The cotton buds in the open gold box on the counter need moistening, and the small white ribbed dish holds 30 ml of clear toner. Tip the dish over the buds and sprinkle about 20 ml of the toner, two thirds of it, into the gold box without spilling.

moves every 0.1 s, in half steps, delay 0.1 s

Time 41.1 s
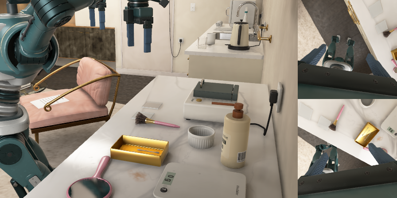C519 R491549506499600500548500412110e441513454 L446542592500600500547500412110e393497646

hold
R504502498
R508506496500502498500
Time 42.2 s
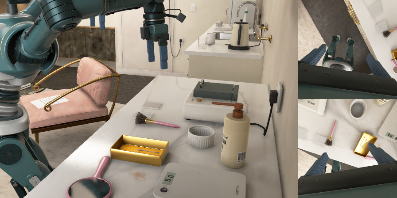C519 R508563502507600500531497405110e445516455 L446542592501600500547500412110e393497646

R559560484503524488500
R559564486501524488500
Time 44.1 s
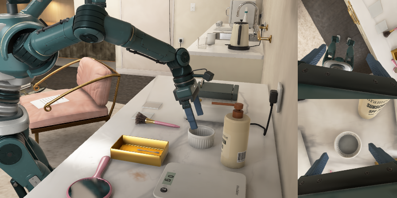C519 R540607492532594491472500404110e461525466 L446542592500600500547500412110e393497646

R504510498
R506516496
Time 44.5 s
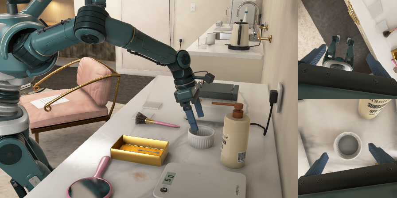C519 R541609492532594491472500404110e462526467 L446542592500600500547500412110e393497646

R512538497
R512538497
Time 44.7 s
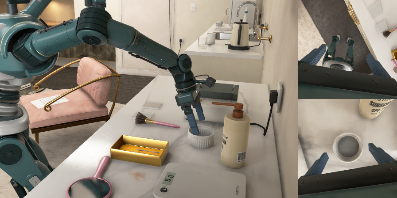C519 R542612492532594491472500404110e463527468 L446542592501600500547500412110e393497646

R512536497
R510532497
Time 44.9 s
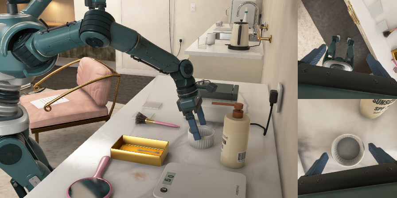C519 R543617491531594490472500404110e465529470 L446542592500600500547500412110e393497646

R508530496
R506522496
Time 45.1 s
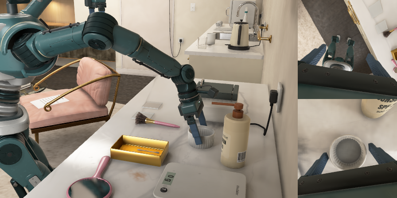C519 R544620491531594491472500404110e467531471 L446542592501600500547500412110e393497646

R504514498
R504506500
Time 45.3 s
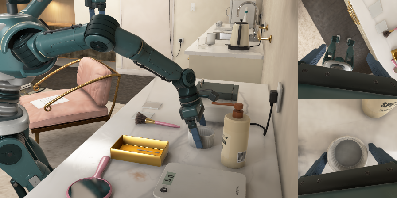C519 R545623490531594490472500404110e468532472 L446542592500600500547500412110e393497646

hold
hold
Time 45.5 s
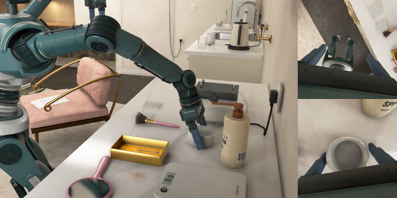C519 R546624490532594491472500404110e468533472 L446542592501600500547500412110e393497646

R498500500500500500460
R498500500500500500460
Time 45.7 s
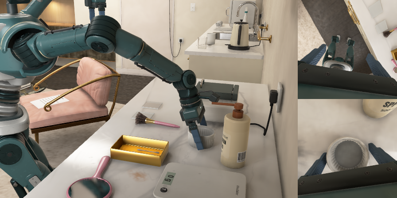C519 R546624491532594491472500404110e468533472 L446542592500600500547500412110e393497646

R500500500500500500460
R500500500500500500460
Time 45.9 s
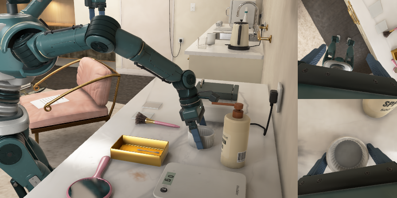C519 R545624491532594491472500404097e468533472 L446542592500600500547500412110e393497646

R500500500500500500460
R500500500500500500490
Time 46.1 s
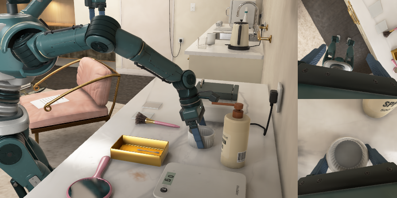C519 R545624491532594491472500404090e468533472 L446542592500600500547500412110e393497646

R500500500500500500490
R500500500500500500490
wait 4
R500498500
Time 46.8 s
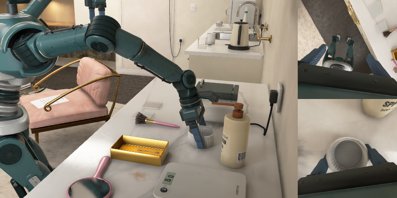C519 R545624491532594491472500404089e468533472 L446542592500600500547500412110e393497646

R500494500
R500488498
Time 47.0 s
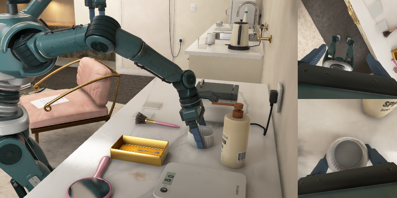C519 R545624490532594491472500404089e468533472 L446542592500600500547500412110e393497646

R498482500
R498476500
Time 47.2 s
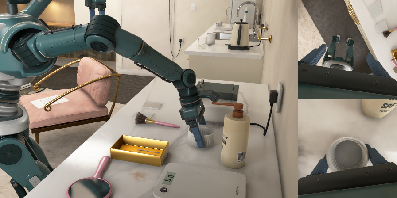C519 R545622490532594491472500404089e468532472 L446542592500600500547500412110e393497646

R496472500
R490470497
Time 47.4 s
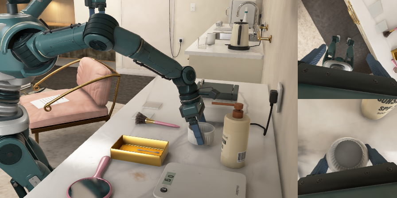C519 R545620490532594491472500404089e467531471 L446542592500600500547500412110e393497646

R486470497
R482470495e479492475
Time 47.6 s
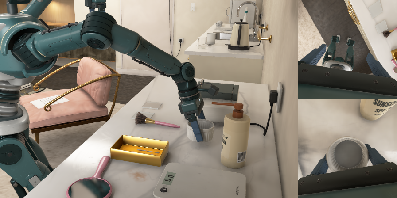C519 R544617490532594491472500404089e465530470 L446542592500600500547500412110e393497646

R476472493
R471474490
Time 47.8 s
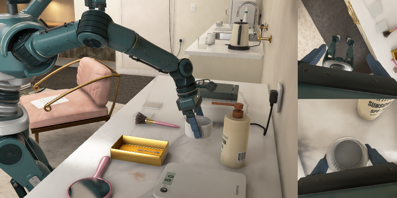C519 R542614489532594491472500404089e463529467 L446542592500600500547500412110e393497646

R467474490
R461476490
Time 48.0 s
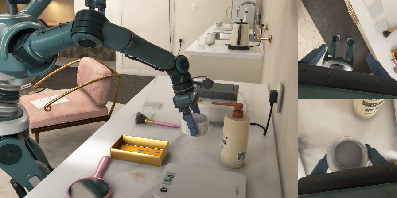C519 R539611488532594491472500404089e460528464 L446542592500600500547500412110e393497646

R455480487
R451484487
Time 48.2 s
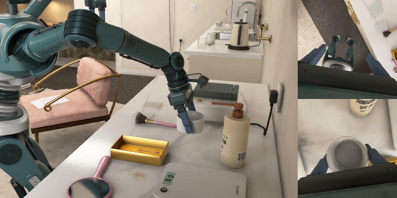C519 R534608487532594491472500404089e457528460 L446542592500600500547500412110e393497646

R447486485
R445490485
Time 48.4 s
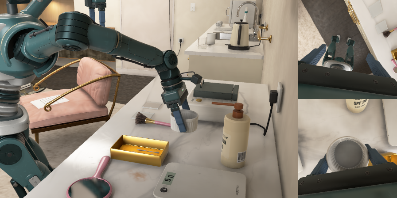C519 R529607486532594491472500404089e452529455 L446542592500600500547500412110e393497646

R441492484e452506463
R441496484e455474479
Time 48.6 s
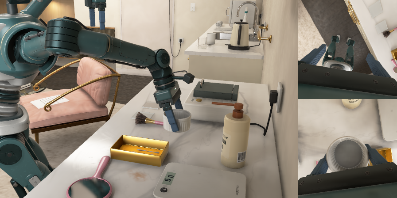C519 R523606484532594491472500404089e447532449 L446542592500600500547500412110e393497646

R441498482
R439502480
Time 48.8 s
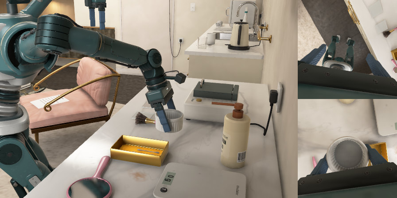C519 R516606482532594491472500404089e442530447 L446542592500600500547500412110e393497646

R439502480
R441504480
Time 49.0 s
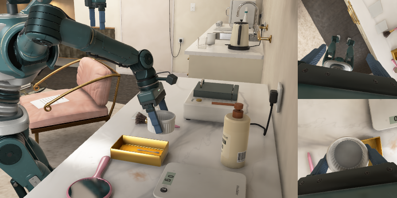C519 R510606480532594491472500404089e437524446 L446542592500600500547500412110e393497646

R447506483
R451506485500500502500
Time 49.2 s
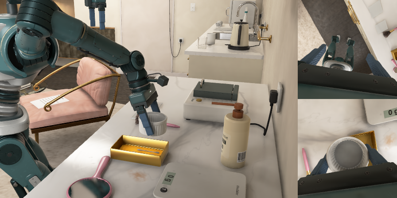C519 R503607478532594491472500404089e433519446 L446542592500600500547500412110e393497646

R455506487502500504500
R459506487502500506500
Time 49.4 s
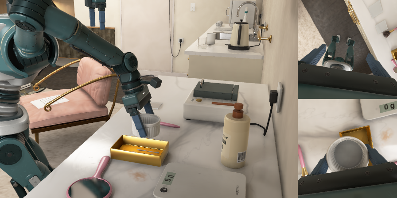C519 R498608477531595491472500404089e429515447 L446542592500600500547500412110e393497646

R463506490502500508500
R466506492503500512500
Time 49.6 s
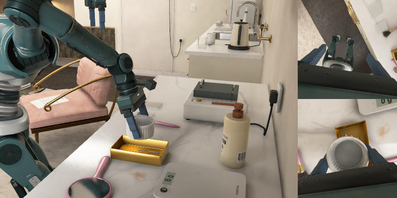C519 R494608475529595492472500404089e426513447 L446542592500600500547500412110e393497646

R472506492505500514500
R478506493505500516500
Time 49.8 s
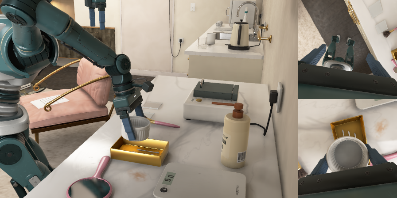C519 R491609475524597493472500404089e425512447 L446542592500600500547500412110e393497646

R482504495505500518500
R484502499507500520500
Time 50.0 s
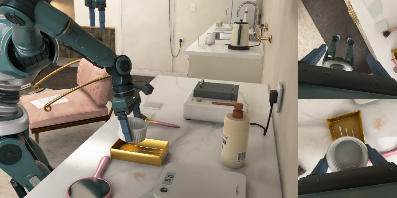C519 R488610474518598495472500404089e424512447 L446542592500600500547500412110e393497646

R488502501507500520500
R492500502505500520500
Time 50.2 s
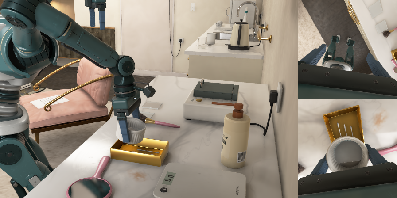C519 R487610474511599498472501404089e425513446 L446542592500600500547500412110e393497646

R494500502505500522500
R496498502507500522500
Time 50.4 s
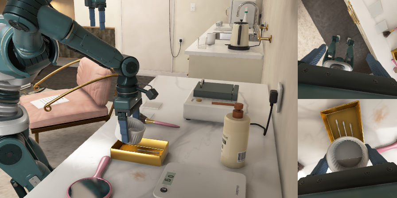C519 R486610474503600500472500404089e426515446 L446542592500600500547500412110e393497646

R496498502507500520500
R494498500507500520500
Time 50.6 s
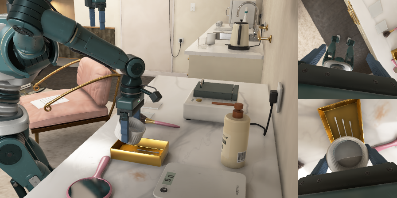C519 R486610474494600502472501404089e428518445 L446542592500600500547500412110e393497646

R494500502507500520500
R496500502507500520500
